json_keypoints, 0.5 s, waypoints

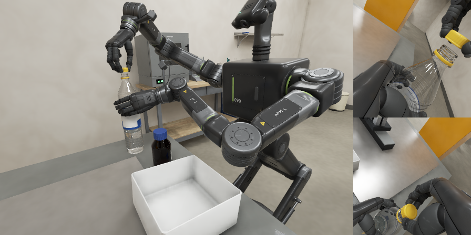R 519 -209 348, -1 0 -100, 91 42 0, 22, tips 17 30 124, 24 67 125, 6 66 124, -10 43 56, -22 42 51. L 528 -225 218, 41 -86 -31, -90 -43 -1, 60, tips 16 -10 125, 21 -87 127, 4 -83 125, -13 -86 121, -28 -87 109. Camera 679 447 384, -46 -82 -35, -86 51 -5
{"right": {"points": [520.0, -209.7, 467.5, 500.3, -218.2, 347.6, 538.3, -200.6, 347.4], "thumb": [16.6, 29.6, 123.6], "index": [24.1, 66.9, 125.2], "middle": [5.9, 66.1, 124.2], "ring": [-10.0, 43.3, 55.8], "little": [-21.8, 41.6, 51.2]}, "left": {"points": [479.2, -121.9, 254.4, 491.6, -242.2, 217.3, 564.4, -208.0, 217.8], "thumb": [15.8, -9.5, 125.1], "index": [20.5, -87.2, 127.3], "middle": [3.7, -82.8, 125.5], "ring": [-12.6, -85.5, 121.4], "little": [-27.7, -87.2, 109.1]}}

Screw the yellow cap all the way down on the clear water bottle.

{"right": {"points": [518.4, -210.9, 456.5, 505.4, -216.3, 336.6, 530.0, -204.9, 336.5], "thumb": [20.3, 67.0, 105.3], "index": [20.5, 43.9, 116.9], "middle": [5.8, 48.5, 116.7], "ring": [-10.3, 42.8, 55.9], "little": [-21.2, 41.2, 51.6]}, "left": {"points": [479.1, -121.9, 254.8, 498.4, -239.0, 217.7, 556.8, -211.5, 217.6], "thumb": [14.8, -43.5, 120.1], "index": [20.5, -76.0, 127.5], "middle": [4.0, -65.4, 121.3], "ring": [-12.6, -74.6, 120.4], "little": [-26.9, -82.9, 110.0]}}
